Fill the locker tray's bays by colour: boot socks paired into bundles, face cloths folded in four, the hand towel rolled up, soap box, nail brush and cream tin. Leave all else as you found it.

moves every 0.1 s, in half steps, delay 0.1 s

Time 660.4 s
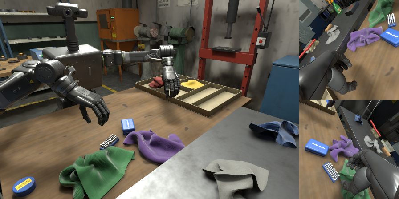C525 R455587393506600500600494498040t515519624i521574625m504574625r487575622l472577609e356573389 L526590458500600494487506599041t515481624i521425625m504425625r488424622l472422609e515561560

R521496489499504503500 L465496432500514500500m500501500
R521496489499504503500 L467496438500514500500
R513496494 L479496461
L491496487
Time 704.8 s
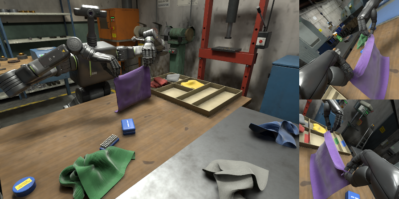C525 R460567470534594504593466511001t516542623i522558626m504558626r487550621l472552609e358564430 L498566509498594466507534594000t516454622i517440627m503447625r488451622l472449609e527558616

R517522482500500507500 L519522481509500499500
R518524484499500506500 L519522481509500499500
R518524484499500506500 L517524482506500498500
R520524482498500508500 L519524481506500498500
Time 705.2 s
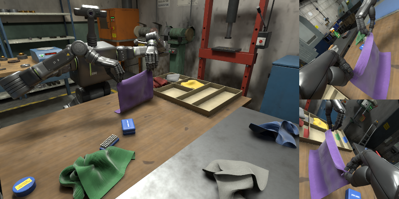C525 R464573466528596504595471511001t516542623i522558626m504558626r487550621l472552609e362565430 L503571505498596472508528596000t516454622i517440627m503447625r488451622l472449609e528559611

R520524482498500508500 L521524481509498499500
R520524480498500508500 L519524481509498499500
R520526480498502508500 L519524481507500500500
R520526482498502508500 L520524480506500498500
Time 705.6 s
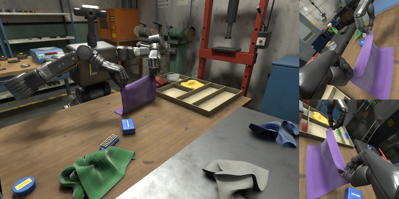C525 R468578461523597503597477512001t516542623i522558626m504558626r487550621l472552609e366567430 L507577501498597477507523597000t516455622i517440627m503447625r488451622l472449609e529560606

R520526482498500508500 L522526479509500499500
R521524481498500508500t501510496 L519526478511500498500e504498473
R522526479498500508500 L519526478511500498500
R522526479498500508500 L520526480509500499500
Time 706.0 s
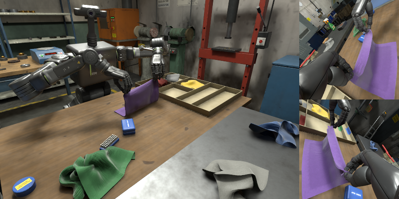C525 R472584458517599502598483512001t515542623i522557626m504558626r487550621l472552609e371568430 L511582497498598483507517598000t516455622i517440627m503447625r488451622l472449609e530561601

R522526479499500510500m500494498 L522528479509500499500
R523526480499500510500t501512495i499489496m500494497 L521526477509500499500
R520524480498500508500e524498501 L521524477509500499500
R520526480498500508500t502515494i499488495m501493497 L519526478509500499500
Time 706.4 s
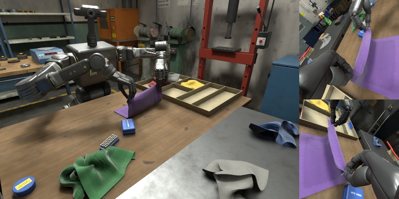C525 R478591453509600502599491512001t515541623i522557626m504557626r487550621l472552609e377570430 L516589492499600491508509599000t516455622i517440627m503447625r488451622l472449609e530562595

R520522482498500508500t502518493i498486495m501493497 L516524480508500497500
R511512491t502521491i498485494m501492496 L510514489
Rt502519492 L503504498502500499500
R498498501t501511496i500489496m500494497r500499500
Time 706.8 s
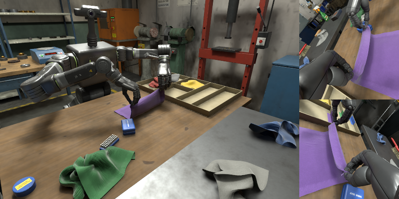C525 R482596449503600501599496512000t515542623i520557626m504557626r487550621l472552609e382570431 L520594488500600496508504600000t516455622i517440627m503447625r488451622l472449609e531564589

Ri500490497m500495498
hold
Rt501511496l500499500
Ri499489496m501494497 L500498500
L501498502
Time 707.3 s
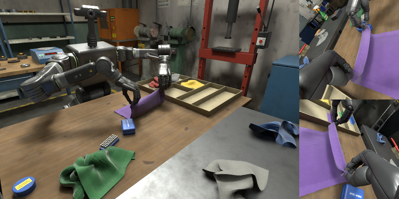C525 R482596449504600501599496512001t515541623i521557626m504557626r487549621l472552609e382570431 L520594488500600496508504600000t516455622i517440627m503447625r488451622l472449609e531564589

L501498502
hold
hold
L498498501
R492496505 L493498507
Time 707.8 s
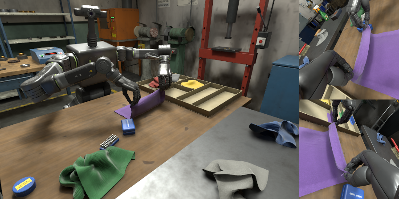C525 R482596449504600501599496512001t515541623i521557626m504557626r487549621l472551609e382570431 L520594488500600496508504600000t516455622i517440627m503447625r488451622l472449609e530564589

R482494516 L485496517
R475492524501502497500 L479494523497498499500
R471494526 L476494525496498501500
R470496524501500497500 L476496525
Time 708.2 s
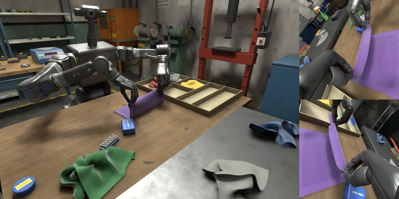C525 R479595452505600501599495512001t515541623i521557626m504557626r487549621l472551609e379570430 L518594490500600496507504600000t516455622i517440627m503447625r488451622l472449609e531564592

R472496523501500497500 L476498522497500499500
R472498523t502513495i500489496 L478500521e499496524
R472502523499502498500t501511496 L478504521
R474506522 L478506524500498500500
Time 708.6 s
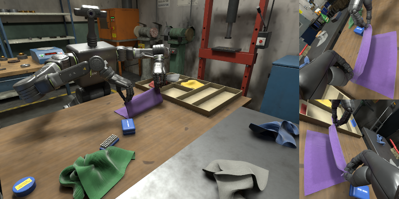C525 R473595457507600501599493511001t515541623i521557626m504557626r487549621l472551609e374570430 L513594495500600493507507600000t516455622i517440627m503447625r488451622l472449609e530564597

R474508522500502500500t501513495 L478510524
R476508522 L478510521500498500500
R476508522501502502500 L480508520501498502500
R476510522501504502500t501516494i498487495m500493497 L480510520501496502500
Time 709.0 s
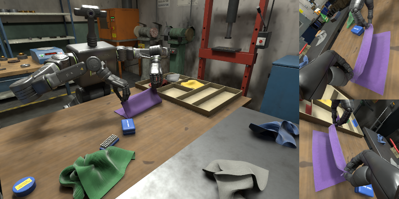C525 R468597462507600501599493510001t516541623i522557626m504557626r487549621l472551609e370571430 L508596500500600493505507600000t516455622i517440627m503447625r488451622l472449609e530564601

R478512521t501511496i499490496m500494497 L481512522
R480516520500502500500 L481516522500498500500
R481518519 L481520519
R482522516499502503500t501514494i499488495m500493497 L483522518502498499500
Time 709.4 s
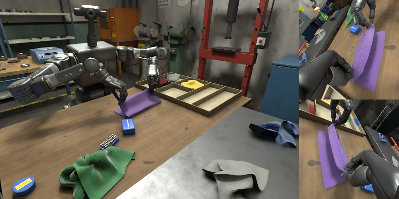C525 R464599466507600501599493508001t516541623i522557626m504557626r487549621l472551609e367572430 L505599503500600493503507600000t516455622i517440627m503447625r488451622l472449609e529565604

R484524515t502517493i498486495m500492497 L487524516
R485526514t501511496i498490497m500494498 L488526515
R486524511498502501500t501514495i498488496m500493497e491504501 L487528513503498501500
R488524510t502518493i499486495m501492496r500499500 L489528512
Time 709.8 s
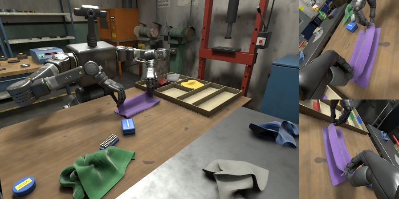C525 R461604469506600501600494507001t515541623i521557626m504557626r487549621l472551609e365575431 L502604507500600494502506600000t516455622i517440627m503447625r488451622l472449609e529567607

R493522507t503521491i499484494m501491496 L492526510
R494522506t503524489i499483493m501490495l500499500 L495526508
R495522503t503527487i498481492m500489495 L496526505
R495516503t504528486i498480491 L497520502
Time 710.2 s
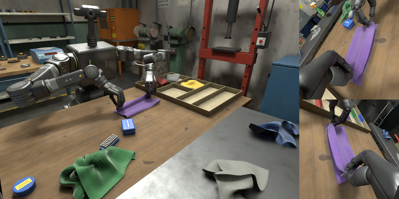C525 R459610470505600500600495506000t515541624i521556626m504557626r487549621l472551609e364576431 L500610509500600495502505600000t516455622i517440627m503447625r488451622l472449609e528570608

R497506502
R498500501m501488494
Ri494483492r500499500
Rt501521491i492488495m501490496
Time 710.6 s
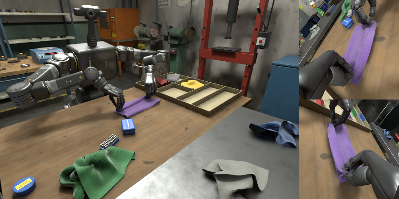C525 R459612471505600500600495506000t517542624i528553625m504557626r487549621l472550609e364577431 L500613509500600495502505600000t516455622i517440627m503447625r488451622l472449609e528571609

Rt501517493i492491496m501491496
Rt501512496i495492497m500493497
hold
hold
Ri498490496
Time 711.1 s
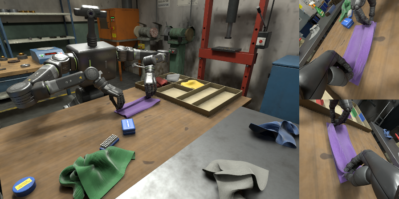C525 R459612471505600500600495506000t513542624i522555626m504557627r487548621l472550609e364577431 L500613509500600495502505600000t516455622i517440627m503447625r488451622l472449609e528571609

Rl501499500
R504490495 L503490498
R512478490i499489496 L509478492e503484493
R516470485 L513470487
R516468485 L515470486
R515472486 L515470486
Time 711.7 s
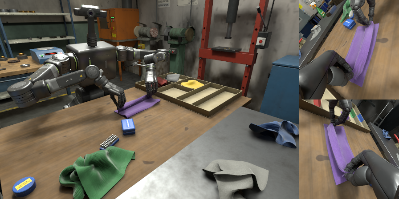C525 R461609469505600500600495506000t513542624i521555626m503557627r487548621l473549609e365576431 L502610507500600495502505600000t516455622i517440627m503447625r488451622l472449609e529569607

R515472486 L513470484
R515476486 L513472484
R516480485 L515476486
R516482485 L515480486
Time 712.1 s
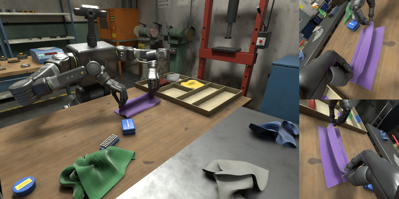C525 R465603465505600500600495506000t513542624i521555626m503557627r487548621l473549609e368573430 L505604504500600495502505600000t516455622i517440627m503447625r488451622l472449609e529567604

R515484486 L515484486
R513488487 L512488490
R511492491 L509492492
R503498498500500500500 L502498499
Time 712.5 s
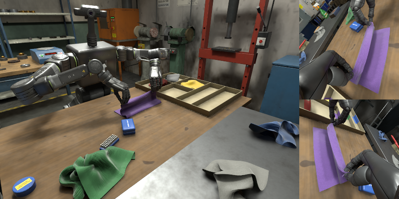C525 R468601462505600501600495506000t513542624i521555626m503557627r487548621l473549609e371572430 L508601501500600495502505600000t516455622i517440627m503447625r488451622l472449609e530566602

R494504506 L494504506
R486512511 L489512512
R481518515 L484520515
R482520516 L484522515
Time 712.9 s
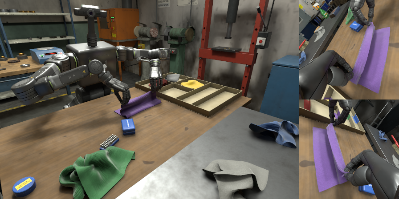C525 R468602463505600501600495506000t513542624i521555626m503557627r487548621l473549609e371573430 L508602501500600495502505600000t516455622i517440627m503447625r488451622l472449609e530566602

R484520515 L487522516
R487520513 L487522513
R488522510 L490524511
R489524509 L491524508
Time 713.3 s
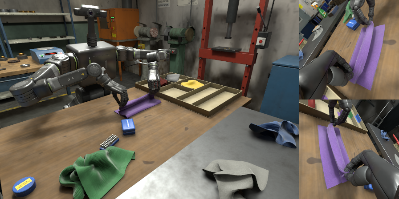C525 R465606465505600500600495506000t513542624i521555626m503557627r487548621l473549609e368575431 L505607504500600495502505600000t516455622i517440627m503447625r488451622l472449609e529568605

R493524507 L493524507
R493524504 L493524507
R493522504 L494524509
R493516504 L494518506
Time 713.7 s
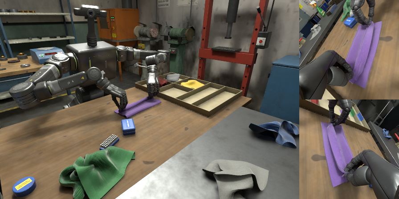C525 R463612467505600501600495506000t513542624i521555626m503557627r487548621l473549609e366578431 L504613505500600495502505600000t516455622i517440627m503447625r488451622l472449609e529571606

R495508503
hold
hold
R504486495e505486497 L503490498
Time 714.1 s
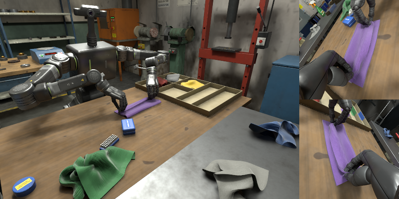C525 R463614467505600501600495506000t513542624i521555626m503557627r487548621l473549609e365579432 L503615506500600495502505600000t516455622i516440627m503447625r488451622l472449609e528572607

R506472491 L507476496
R511464491 L509468492
R509466492 L508466490e504480488
R509468492 L509466492
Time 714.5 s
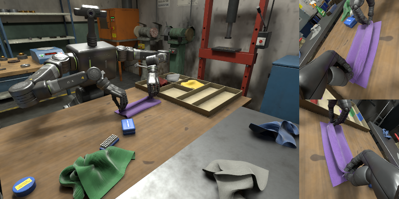C525 R464610466505600501600495506000t513542624i521555626m503557627r487548621l473549609e367576431 L504612505500600495502505600000t516455622i516440627m503447625r488451622l472449609e529570606

R509466492 L510466493
R509468492 L510470493
R511470488 L511472491
R515476486 L513476487
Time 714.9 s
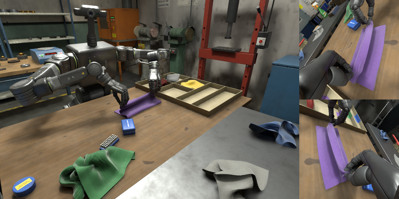C525 R466604464505600501600495506000t513542624i521555626m503557627r487548621l473549609e369573430 L507605503500600495502505600000t516455622i516440627m503447625r488451622l472449609e529567604

R516478485 L517478482
R520478482 L519480481
R519480481 L519482481
R517482479 L519482478
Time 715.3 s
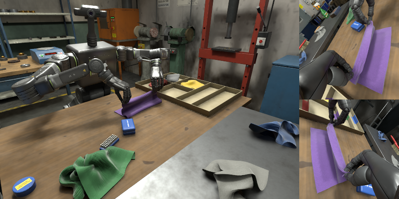C525 R469599461505600501600495506000t513542624i521555626m503557627r487548621l473549609e373571430 L510601500500600495502505600000t516455622i516440627m503447625r488451622l472449609e530566601

R519482481 L519480478
R519484481 L520482480
R520488480 L520486480
R520494480 L521492481
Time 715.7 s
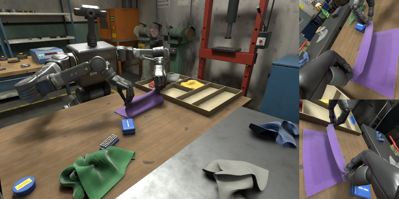C525 R474596456505600501600495506000t513542624i521555626m503557627r487548621l473549609e376570430 L515598495500600495502505600000t516455622i516440627m503447625r488451622l472449609e530565596

R521498481 L520496482
R520500482 L518500484
R516502485 L515502486
R508502490 L506502491
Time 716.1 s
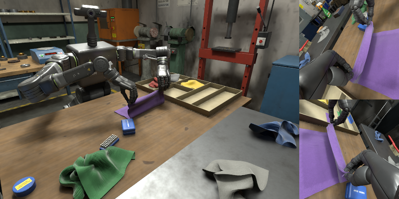C525 R479595452505600501600495506000t513542624i521555626m503557627r487548621l473549609e379570430 L519597490500600495502505600000t516455622i516440627m503447625r488451622l472449609e530565593

R499502498
R493502507 L491500508
R487500513 L485500514
R481500519 L480500518e500494514
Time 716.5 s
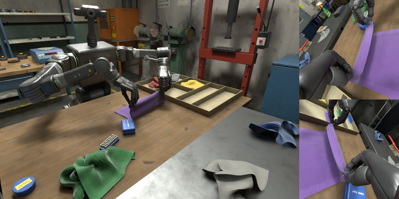C525 R480596451505600501600495506000t513542624i521555626m503557627r487548621l473549609e380571430 L520597489500600495502505600000t516455622i516440627m503447625r488451622l472449609e530565592

R478500521 L479500519
R476500522 L478502521
R475502521e484496498 L478504521
R478504521 L478506521
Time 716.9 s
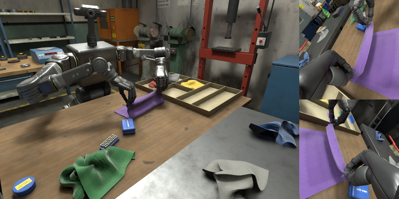C525 R476597455505600500600495506000t513542624i521555626m503557627r487548621l473549609e377571430 L516598493500600495502505600000t516455622i516440627m503447625r488451622l472449609e530565596

R479508523 L476508522
R476512522 L476510525
R476514522 L475510524
R476514522 L476512522
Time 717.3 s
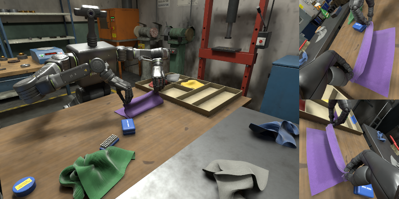C525 R471599459505600500600495506000t513542624i521555626m503557627r487548621l473549609e373571430 L511600498500600495502505600000t516455622i516440627m503447625r488451622l472449609e530566600

R475518521 L479516523
R477520520 L479522523
R479522519 L480526520
R480526518 L482526516
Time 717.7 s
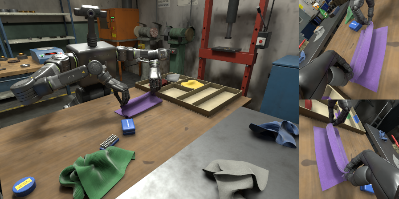C525 R467602463505600500600495506000t513542624i521555626m503557627r487548621l473549609e370573430 L507603502500600495502505600000t516455622i516440627m503447625r488451622l472449609e529567604

R484526515 L484526513
R489524512 L488526510
R491522508 L492524510
R493520504 L494520506
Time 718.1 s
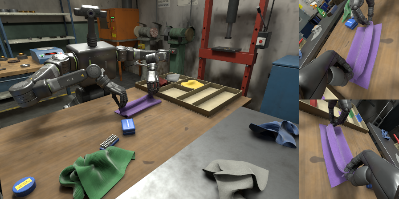C525 R464608467505600501600495506000t513542624i521555626m503557627r487548621l473549609e367576431 L504610505500600495502505600000t516455622i516440627m503447625r488451622l472449609e529570606

R495518503 L496516505
R495518503 L495516503
R495516503 L495516503
R495512503 L497510502
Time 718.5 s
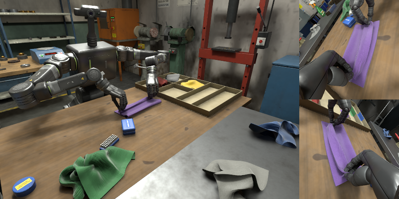C525 R463613467505600501600495506000t513542624i521555626m503557627r487548621l473549609e366578431 L503614506500600495502505600000t516455622i516440627m503447625r488451622l472449609e528571607

Rm501493497
Rt504516494i499488496m501492497
Rt504513495i499489496m501493497
L499498503
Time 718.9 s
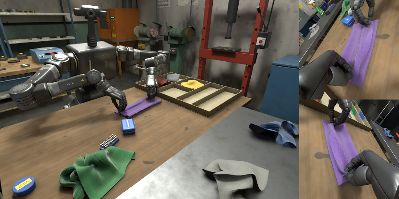C525 R462614468505600501600495506000t513541624i522555626m503556627r487547621l473549609e365579431 L503616506500600495502505600000t516455622i516440627m503447625r488451622l472449609e528572607

R498500501 L499502503e500492500
R497504499t503513495 L499506503t503476488e501496504
R496506501t503509497i499493497m501495497r500502501l499502500 L499504503t502483492i503519493m501504497r500498500l500498500
R493504500t502502499i499498498m501498498r500506500l499505500 L499502506t500497498i504511496m501500499r500494500l500495500
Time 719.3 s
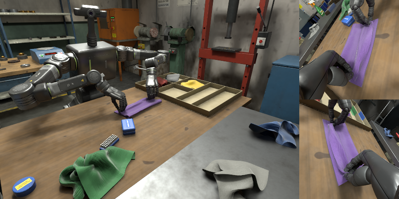C525 R462615468505600501600495506000t513541624i522555626m504556627r487547621l473549609e365579432 L503617506500600495502505600000t516455622i517440627m503447625r488451622l472449609e528571607

R491502501t502492501i499506500m500505499r500512500l499512501 L498502508t499511501i504500498m501493500r500491500l501492500
R490500499t502495501i499501499m500500499r500507500l500507500 L497502509t498509502i502503498m501497500l500495500
R491500501t502490501i500506499m500505499r501508500l501510500 L497500509t496515503i501498499m500491501r500491500l500494500
R491500501t501497500i500502499m500501499r500503500l501504499 L498498508t497511502i501499499m500496501r500495500l500494500
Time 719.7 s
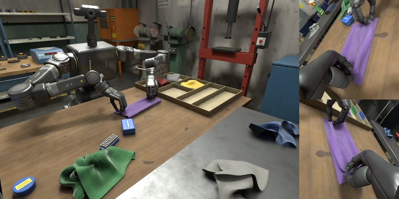C525 R461616468505600501600495506008t515537624i521559626m504560626r487557621l472558610e364579432 L503617508500600495502505600005t516461623i521440626m504443625r488444622l473443609e528572609

R491500501t500493500i500508499m500508499r500508500l500507500 L498500508t498515500i501493499m500490500r500492500l501492500
R491498501t500498500i500504500m500504500r500504500l500503500 L498498508t500503500i500498499m500495500r500498500l500495500
R492494503t500493500i500509500m500509500r500508500l500508500 L498494508t501503499i500493499m500490500r500494500l500492500
R494488502t500492500i500510500m500508500r500508500l500509500 L499488506t501502500i499492500m500490501r500493500l500492500
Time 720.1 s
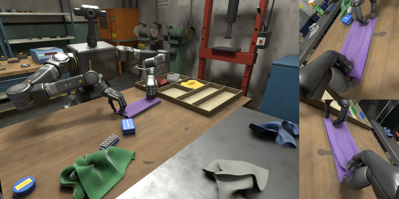C525 R459616468505600501600495506020t515530625i521566625m504566625r487564621l473565609e362579432 L502617509500600495502505600025t514474625i522435625m504435625r488436622l473435609e528571610

R496480501i500510499m500506500 L498482504i499494501m500490501r500494500
R496472501i500502500m500502500 L498474504i499498501m500499500l500497500
R497466499i500498501m500499501e502480496 L498468501i500502501m500503500
R496464498t500499500m500500501r500501500l500501500e499478496 L499466498500502500500i500501500r500499500l500499500
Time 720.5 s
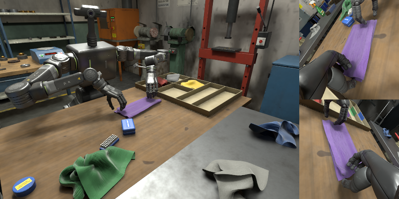C525 R459611468505600501600495506035t515523624i521575625m504572625r487571622l472574609e362577431 L502613510500600495502505600035t515477624i521428625m504426625r488430622l473427609e528570611

R496466493502502499500t500499500r500501500e496480498 L499468496500512500500
R495468489501502497500t500498500m500501500r500502500l500501500 L501470494500522500500t500501500r500499500
R494466483499502496500l500501500 L503472491500528500500
R492466481499502496500t500498500i500501500m500501500l500502500 L502476489500528500500i500499500m500499500r500499500l500499500
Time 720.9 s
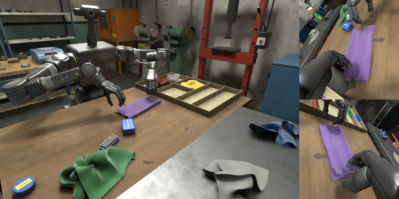C525 R458605466506600501600494505035t515522624i521572626m504572626r487572622l472575609e361573431 L503608509500600495510505599033t515477625i521429625m504429625r488429622l473427609e528568610

R492468481499502496500r500501500l500501500 L501476487500528500500
R492468481501502497500i500502500m500502500r500501500l500502500 L502478489500528500500t500501500r500499500
R490470480501502497500t500499500r500501500l500501500 L504482488498528501500m500499500
R490474480499502496500 L502486489498528501500
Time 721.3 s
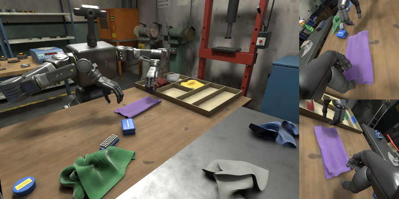C525 R457599462509600501600491504038t515520624i521573626m504573626r487574622l472576609e357571431 L503603506499600495530505595035t514478625i521428625m504428625r488428622l473426609e529567606

R490474473499496496500 L502492489500526500500
R490476466501490497500 L502496489501524497500
R489478462501488497500 L502502489502522499500
R490480463501488497500 L502506489502524499500
